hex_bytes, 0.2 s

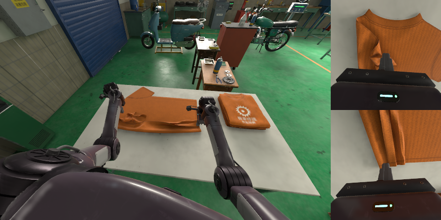R 224 632 422, 0 100 1, 11 -1 99, 0. L -319 618 524, 0 100 1, 11 -1 99, 0. Base. Head 20 49. Camera 696, 0 76 66, 100 0 0

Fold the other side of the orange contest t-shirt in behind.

80B7A7863800800800FFF8C269681F816816803FFA800800800800800
